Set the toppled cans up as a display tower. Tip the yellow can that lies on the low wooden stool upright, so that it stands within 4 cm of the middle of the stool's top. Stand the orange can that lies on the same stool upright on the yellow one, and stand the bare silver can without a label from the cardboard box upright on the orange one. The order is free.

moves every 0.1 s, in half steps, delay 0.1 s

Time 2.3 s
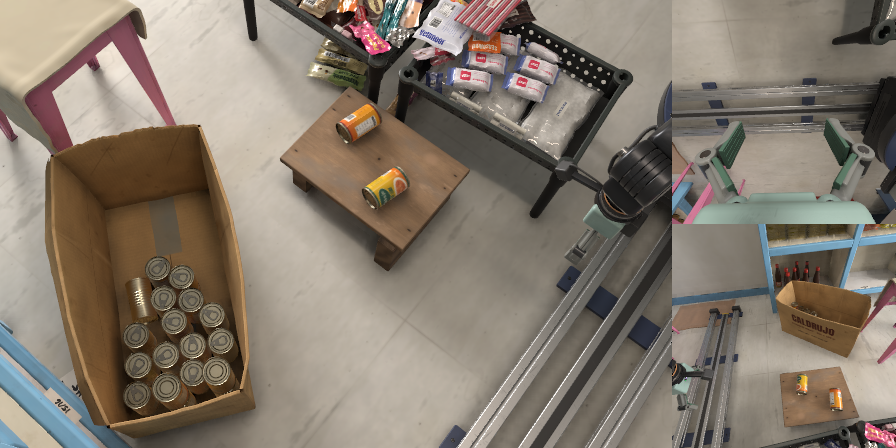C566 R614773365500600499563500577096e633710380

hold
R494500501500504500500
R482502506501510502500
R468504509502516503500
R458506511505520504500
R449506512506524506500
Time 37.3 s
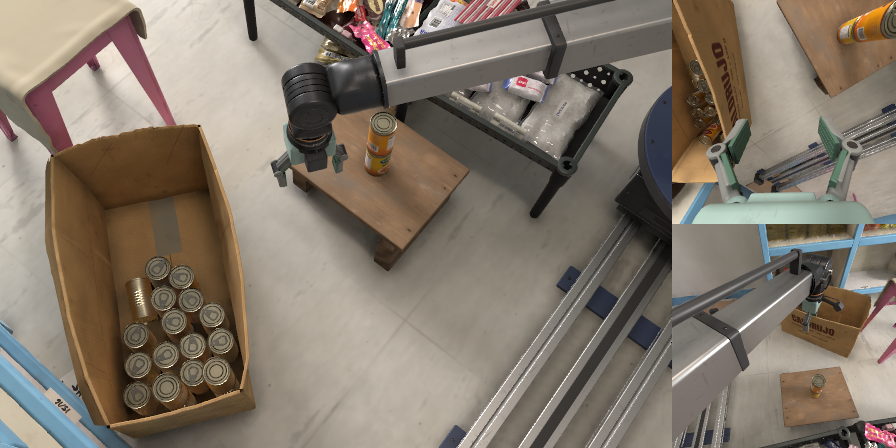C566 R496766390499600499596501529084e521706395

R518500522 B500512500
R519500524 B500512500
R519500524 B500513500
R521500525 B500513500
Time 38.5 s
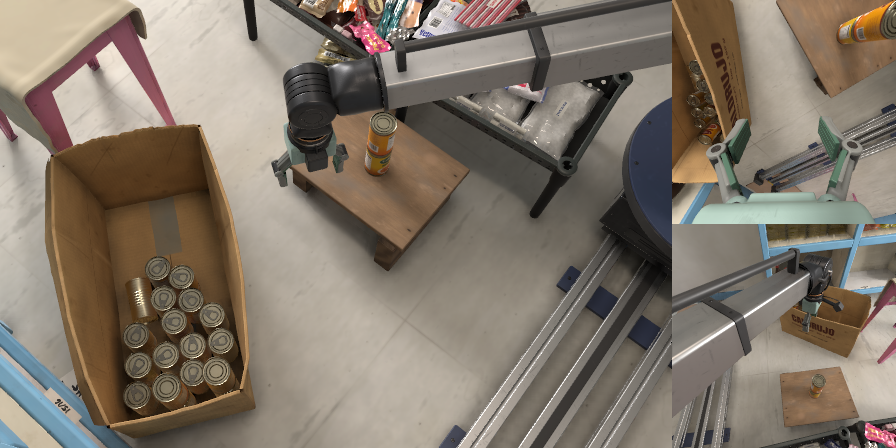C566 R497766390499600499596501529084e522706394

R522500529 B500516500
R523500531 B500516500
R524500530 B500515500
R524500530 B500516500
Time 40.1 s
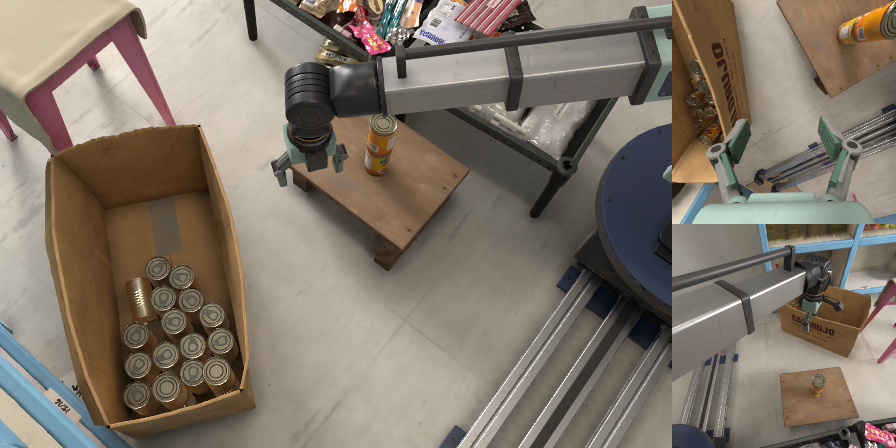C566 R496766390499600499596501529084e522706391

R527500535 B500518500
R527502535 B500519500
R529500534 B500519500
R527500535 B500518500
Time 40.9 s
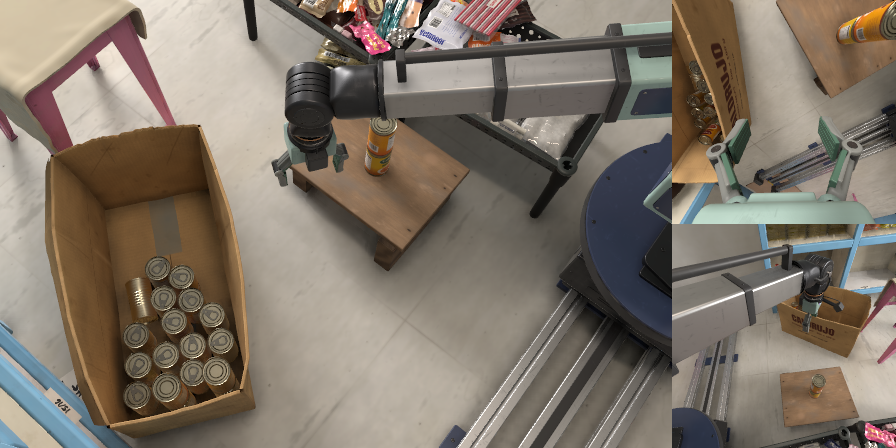C566 R497766390499600499596501529084e522705390

R529500537 B500519500
R530500536 B500519500
R529500534 B500519500
R529500537 B500519500
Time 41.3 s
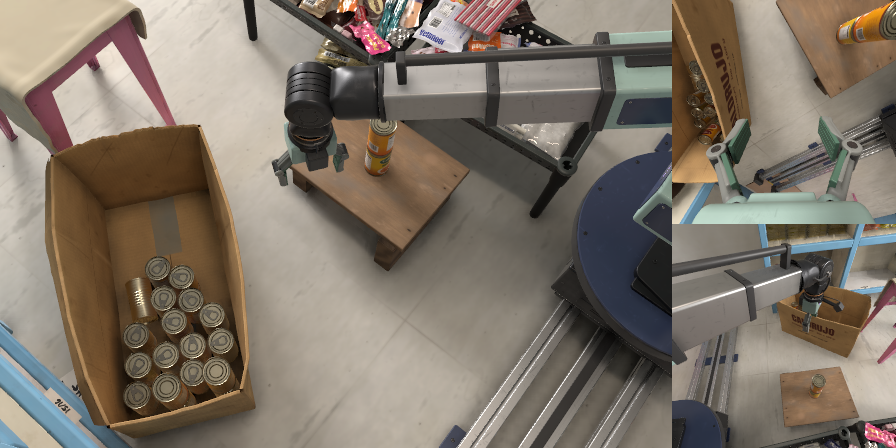C566 R497766390499600499596501529084e522705389

R529500537 B500519500
R529500537 B500519500
R529500537 B500519500
R529500537 B500519500
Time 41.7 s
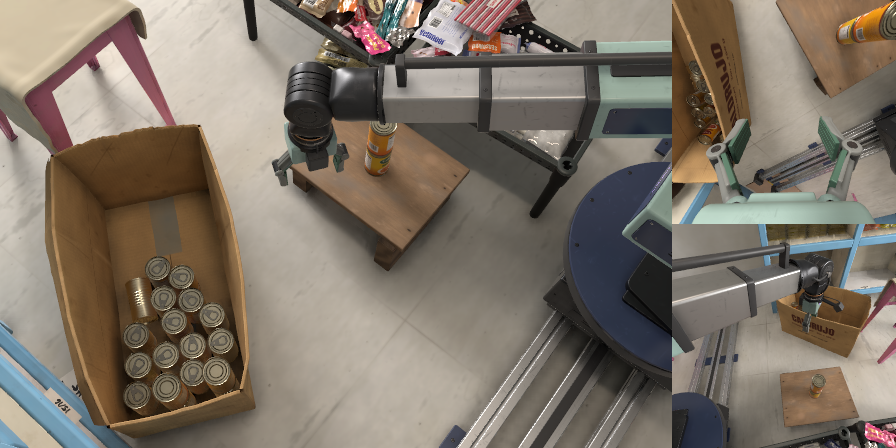C566 R497766390499600499596501529084e522705388

R527500535 B500519500
R529500537 B500519500
R529500537 B500519500
R529500537 B500519500
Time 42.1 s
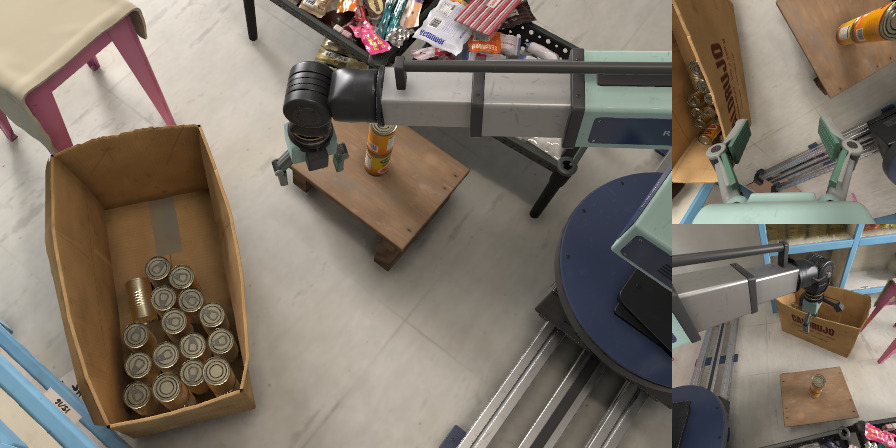C566 R497766390499600499596501529084e522705387

R529500537 B500519500
R529500537 B499519500
R530500536 B499519500
R530500536 B500519500
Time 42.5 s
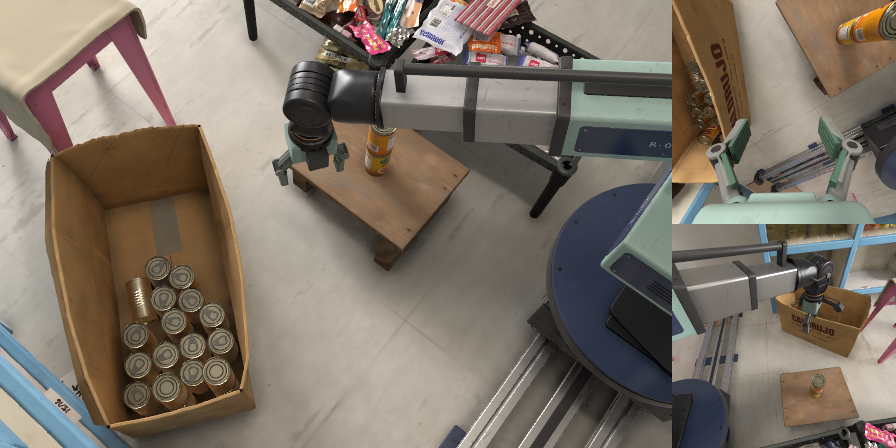C566 R497766390499600499596501529084e522705386

R529500537 B501519500
R527500535 B500519500
R527500535 B500518500
R530500536 B500518500
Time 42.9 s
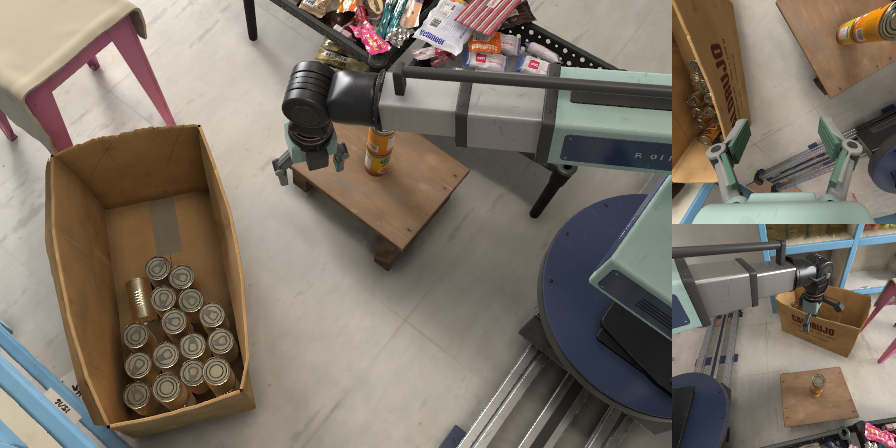C566 R497766390499600499596501529084e521705385

R529500537 B500518500
R529500537 B500519500
R527500535 B500519500
R527500535 B500519500
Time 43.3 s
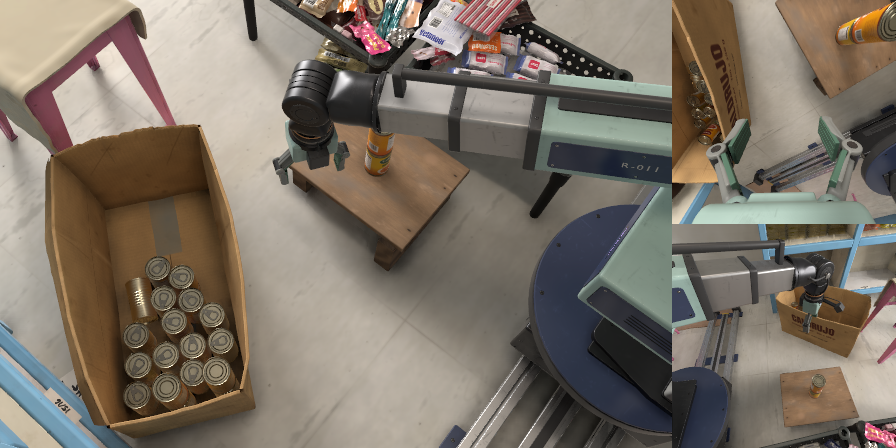C566 R497766391499600499596501529084e521705385

R529500534 B500518500
R527500535 B500518500
R526500533 B500518500
R526500533 B500518500
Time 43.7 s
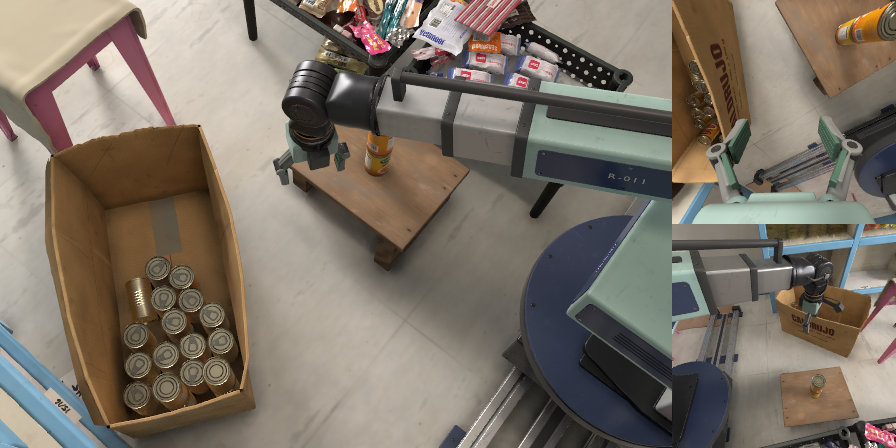C566 R497766391499600499596501529084e521705384

R526500533 B500518500
R527500535 B500518500
R527500535 B500517500
R526500533 B500517500
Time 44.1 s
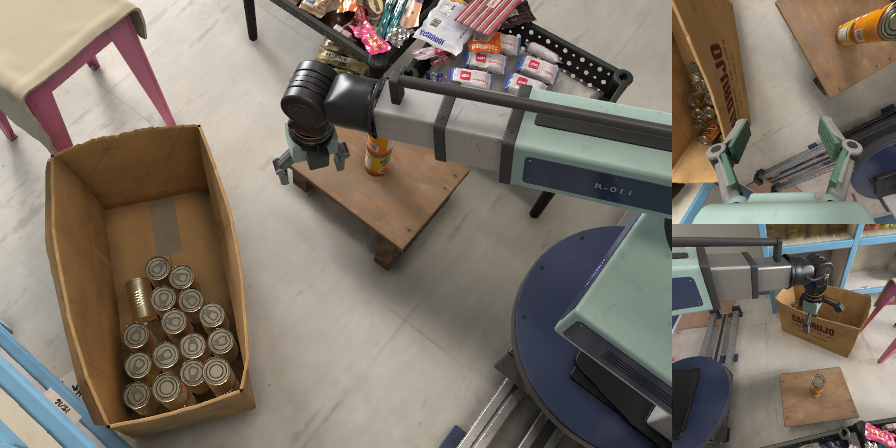C566 R497766391499600499596501529084e521705382

R526500533 B500517500
R525500531 B500517500
R525500531 B500517500
R525500531 B500517500
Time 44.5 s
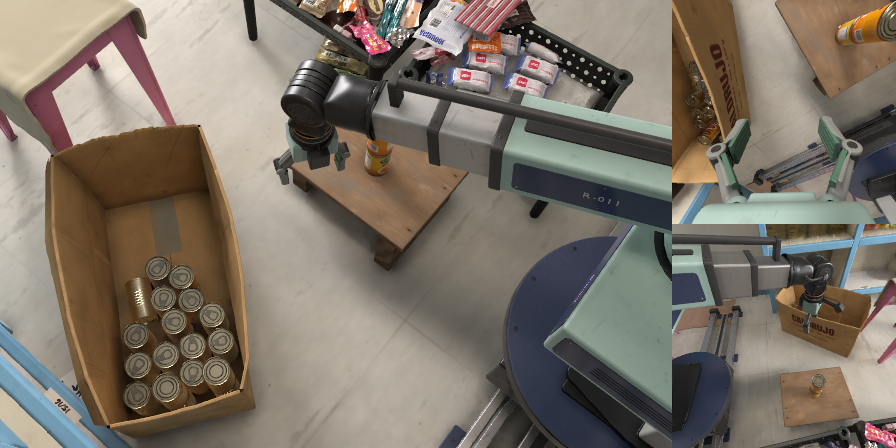C566 R497766391499600499596501529084e520705382

R525500531 B500517500
R524500532 B500516500
R523500531 B500516500
R523500531 B500516500
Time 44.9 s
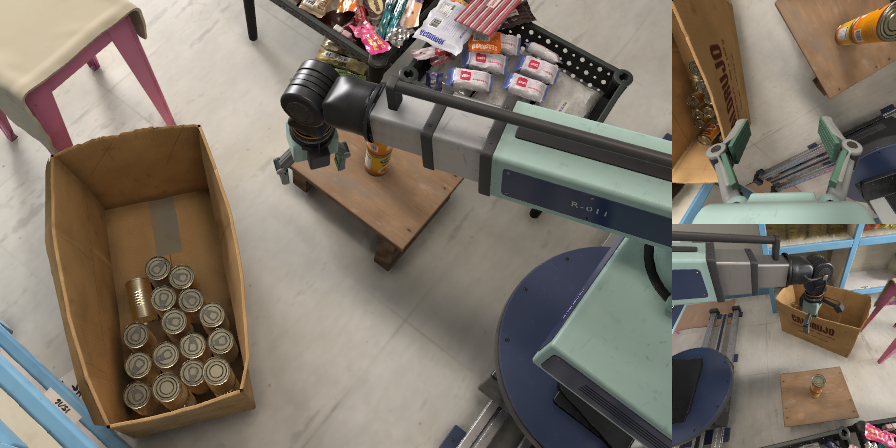C566 R497766391499600499596501529084e520704381

R524500530 B499516500
R524500530 B499516500
R523498528 B500515500
R522500529 B501515500
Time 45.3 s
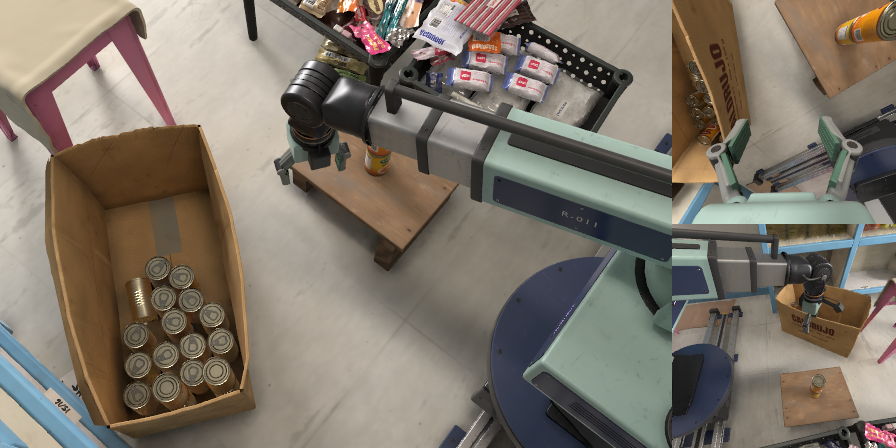C566 R498766391499600499596501529084e520704379

R523500528 B500515500
R523500528 B500515500
R523500528 B500514500
R521500527 B500514500
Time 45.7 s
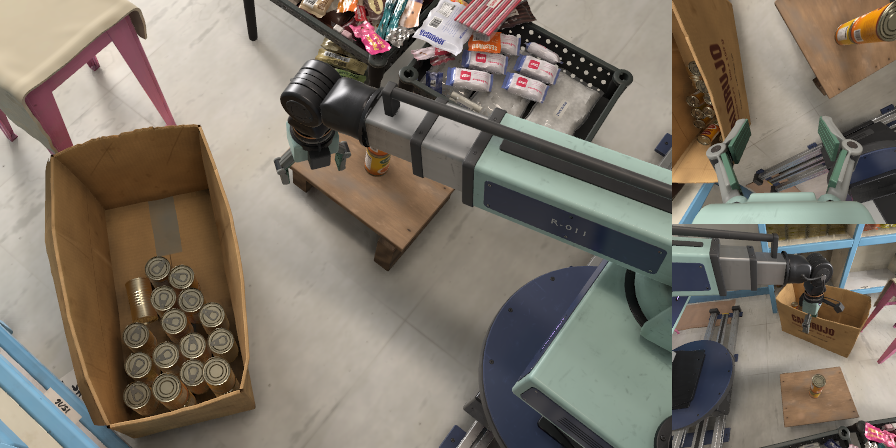C566 R498766391499600499596501529084e519704379

R520500526 B500514500
R520500526 B500514500
R520500526 B500513500
R521500525 B500513500
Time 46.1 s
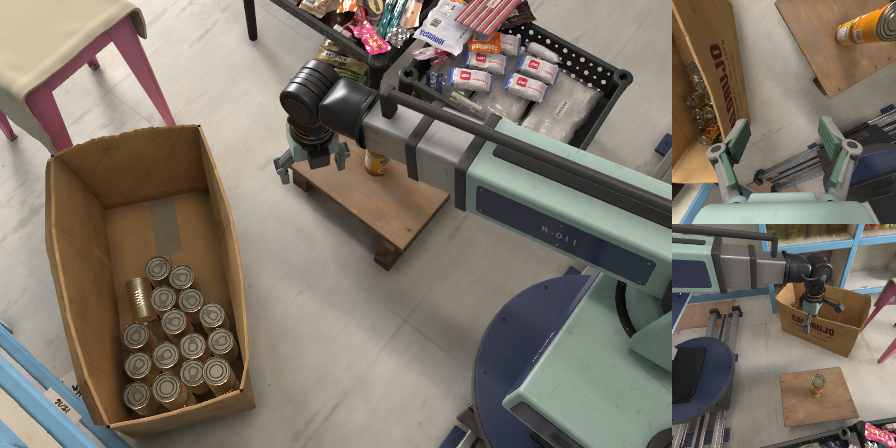C566 R498766391499600499596501529084e518704378

R520500526 B500513500
R519500524 B500513500
R519500524 B500512500
R519500524 B500512500
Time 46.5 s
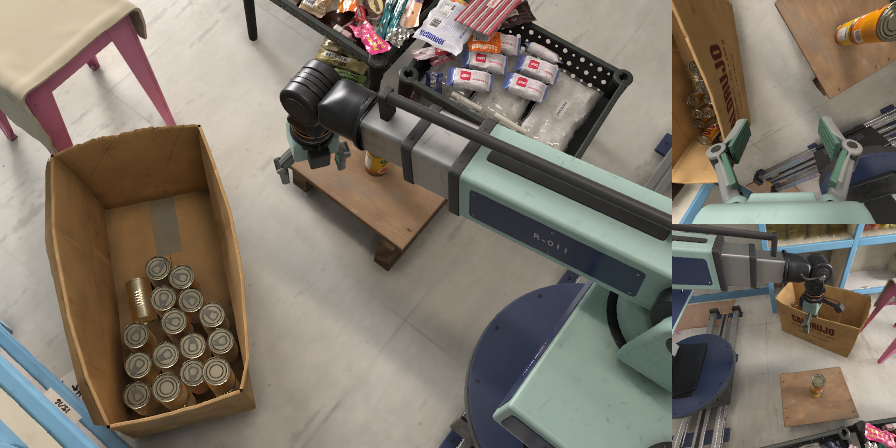C566 R498766391499600499596501529084e518704377

R518500522 B500512500
R518500522 B500511500
R517500520 B500511500
R517500520 B500511500
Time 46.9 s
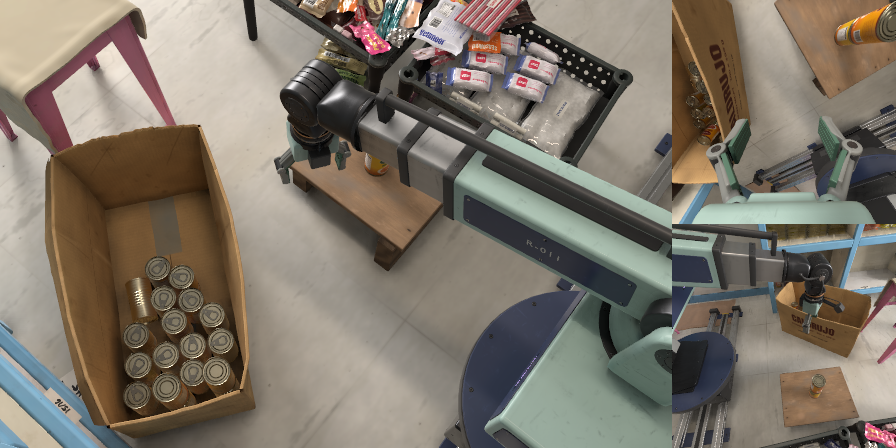C566 R498766391499600499596501529084e518704377

R516500519 B500511500
R517500520 B500510500
R517500520 B500509500
R514500520 B500509500
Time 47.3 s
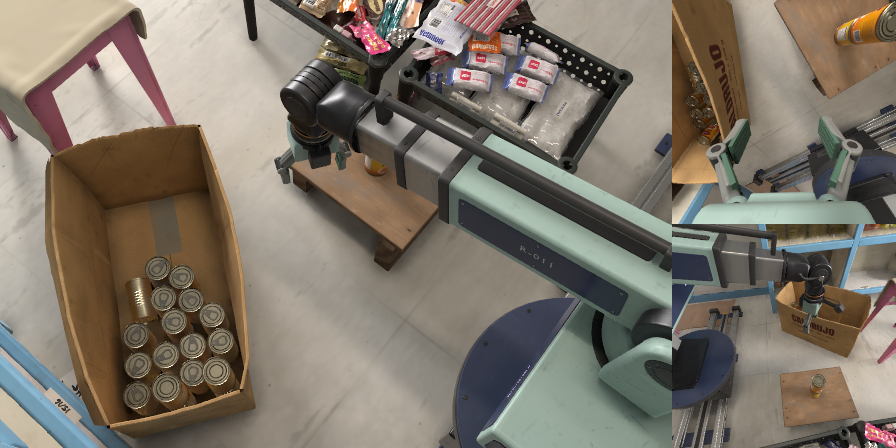C566 R498766391499600499596501529084e517704376

R513500518 B500509500
R512500516 B500509500
R514500515 B500509500
R514500515 B500509500
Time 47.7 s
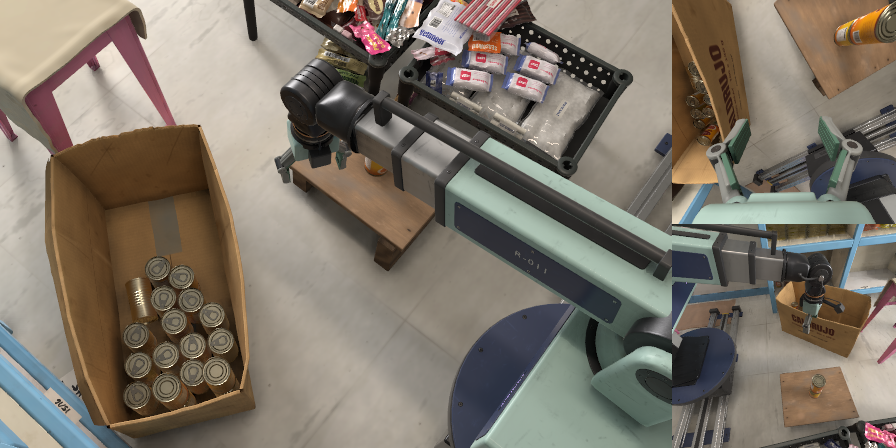C566 R498766391499600499596501529084e517704376

R512500516 B500508500
R511500514 B500507500
R511500514 B500507500
R510500513 B500507500
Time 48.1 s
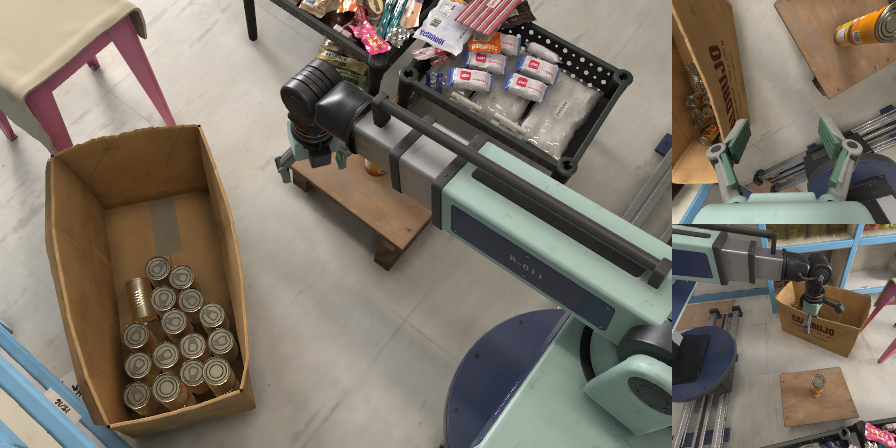C566 R498766392499600499596501529084e517704375

R510500513 B500507500
R510500513 B500506500
R509500511 B500506500
R508500509 B500505500
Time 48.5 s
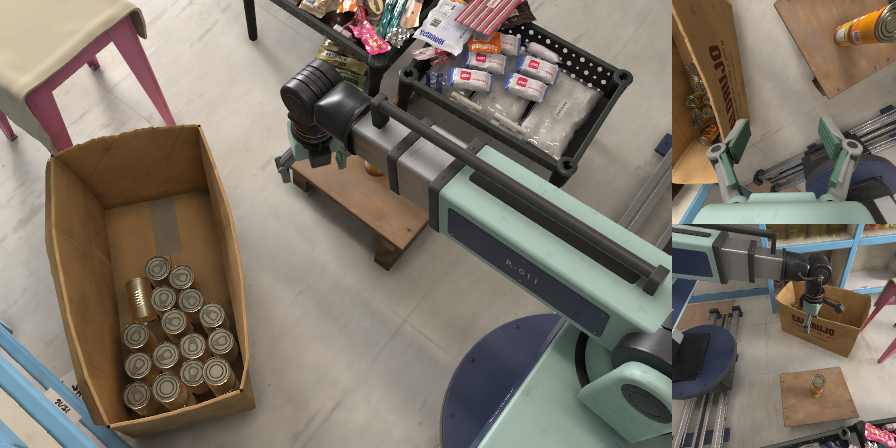C566 R498766392499600499596501529084e516704375

R508500509 B500505500
R508500509 B500505500
R508500509 B500505500
R507500508 B500504500
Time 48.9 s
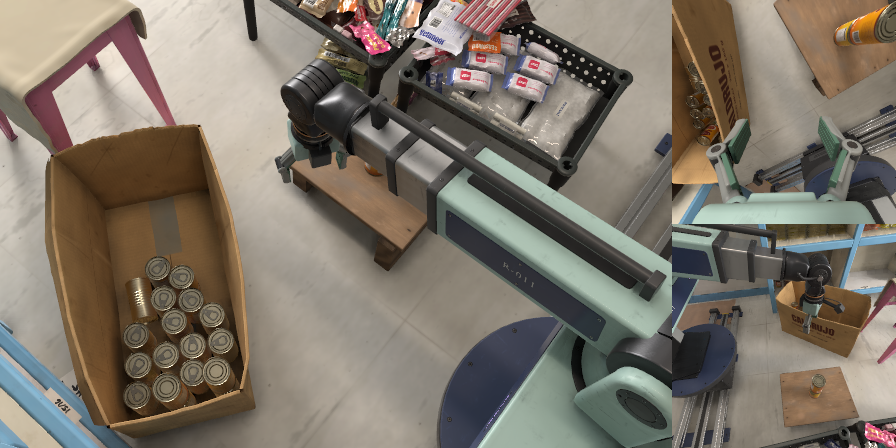C566 R498766392499600499596501529084e516704375

R506500506 B500504500
R504500507 B500503500
R503500505 B500503500
R504500507 B500502500
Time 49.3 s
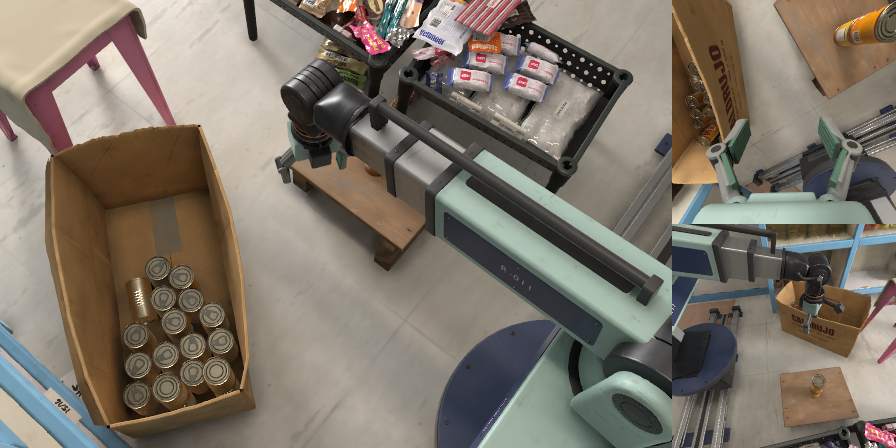C566 R498766392499600499596501529084e516704374

B500502500
R502500503 B500502500
R502500503
B500501500
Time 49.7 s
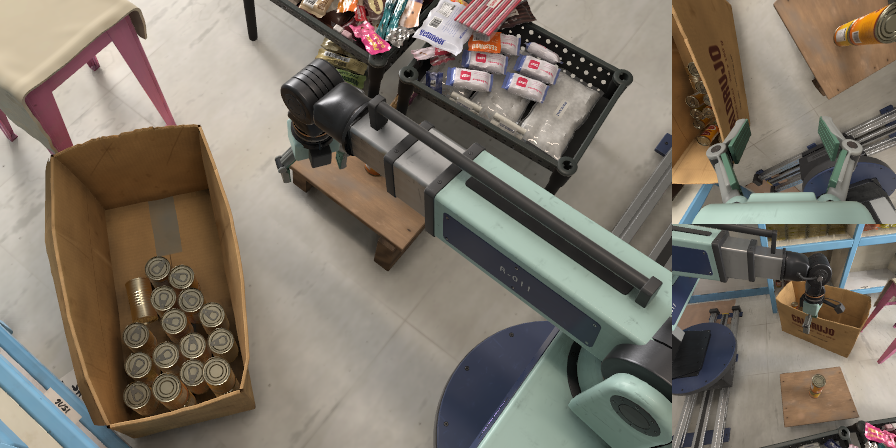C566 R498766392499600499596501529084e516704374

hold
R503500501
hold
hold
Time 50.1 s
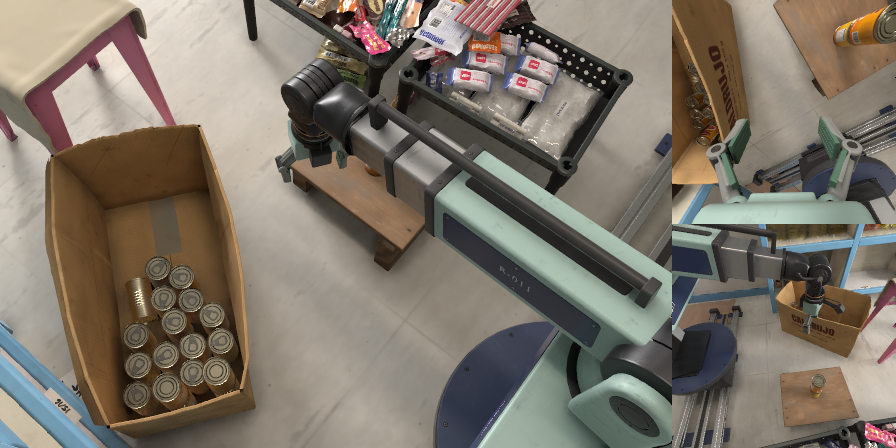C566 R498766392499600499596501529084e516704375

hold
R489500497500500500460
R478498494500500500460
R458498488500500500460
R440498482
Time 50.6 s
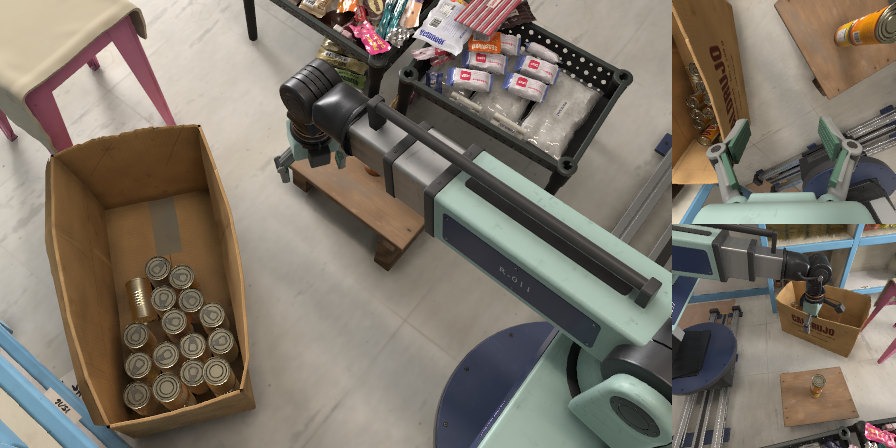C566 R497766392499600499596501529084e515704374

R421500472500502500460
R408504466500502500470
R399506467
R394506470
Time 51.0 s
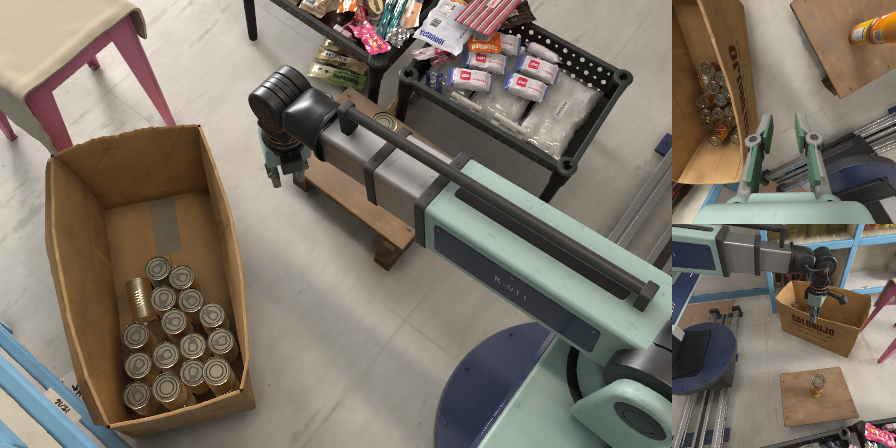C566 R485766388500600500596500528021e504704372

R389506473
R388506471
R389508470500502500500
R393508468
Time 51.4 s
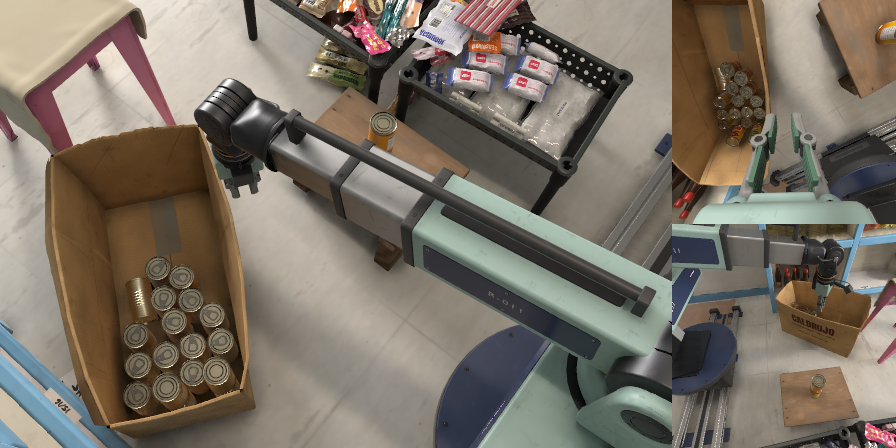C566 R466767383500600500596500528018e487706369

R395510467
R395512467
R394518470498502501500
R393524472
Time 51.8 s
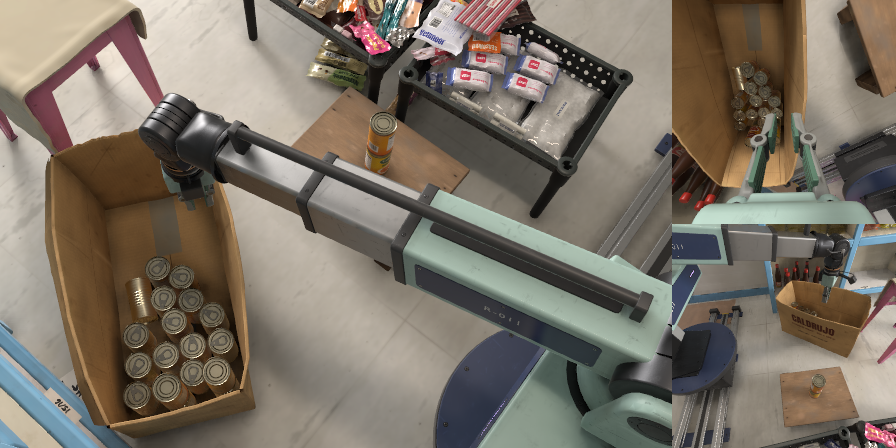C566 R448769377500600500596500527018e469707365

R394534474
R397540475
R400550473500502500500
R406560474
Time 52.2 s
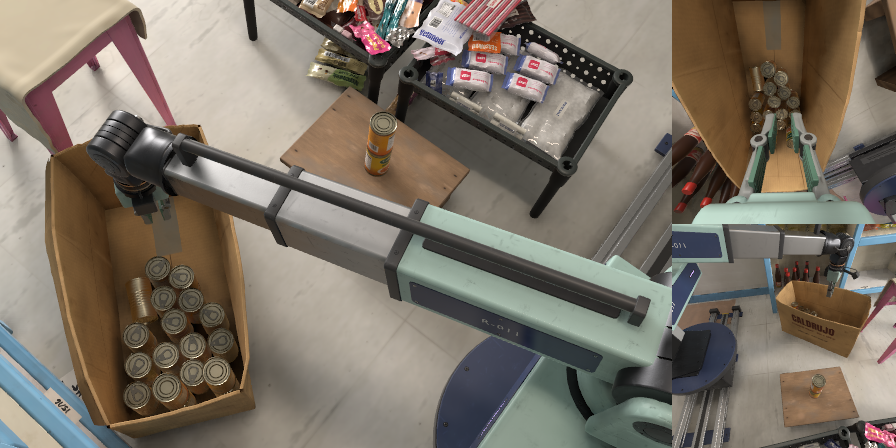C566 R430774373500600499596500526018e452712362

R421572477
R438584481
R458596483
R470604485
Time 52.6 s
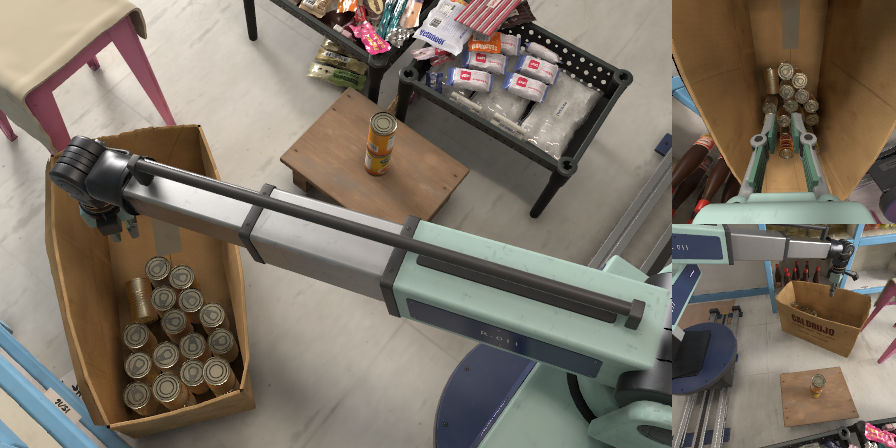C566 R416785369501600499597500526018e438723360

R480608489
R482606490
R486608492
R487608494
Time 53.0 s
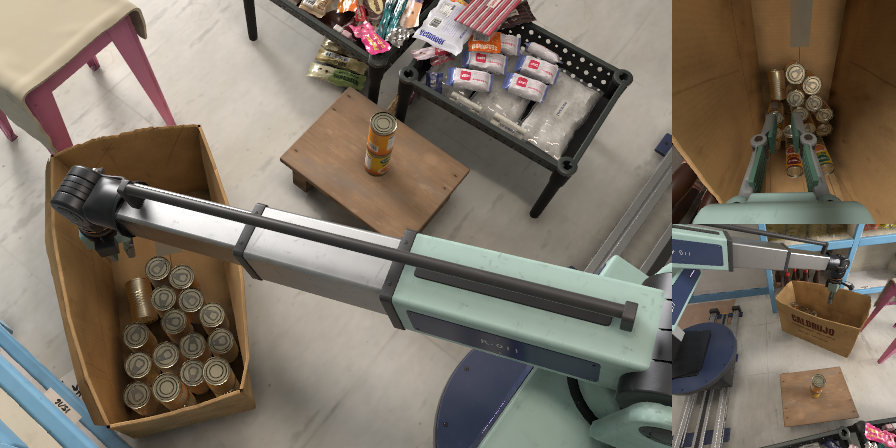C566 R411803367500600499597500526018e433739358

R491602496
R495590499
R498576501
R501562502
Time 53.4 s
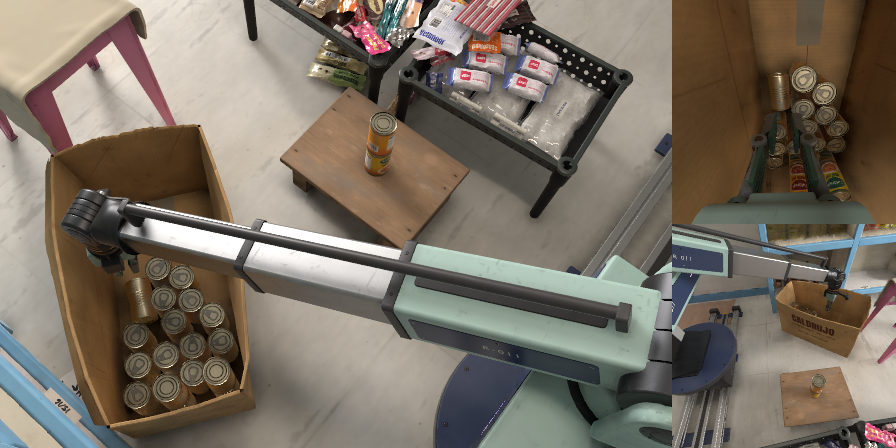C566 R409821366500600499597500526018e431755358

R500548500
R501534497
R499518498
hold
